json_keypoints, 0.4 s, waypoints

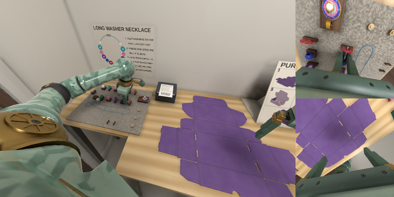R 467 -162 175, 0 0 -100, 0 -100 0, 110. L 428 435 26, -6 12 -99, -90 -43 0, 13. Base. Head 38 42. Camera 148 52 452, 58 46 -67, 62 -79 0
{"right": {"points": [467.6, -162.1, 295.5, 467.5, -97.2, 175.5, 467.5, -227.2, 175.5]}, "left": {"points": [435.3, 420.5, 144.8, 413.4, 428.2, 25.9, 443.6, 442.4, 25.9]}, "base": [0.0, 0.0, 0.000], "head": [0.665, 0.734]}

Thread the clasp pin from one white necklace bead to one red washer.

{"right": {"points": [467.6, -162.2, 295.4, 467.5, -97.3, 175.4, 467.5, -227.3, 175.4]}, "left": {"points": [435.2, 419.6, 143.7, 418.9, 430.5, 24.9, 437.3, 439.1, 24.9]}}
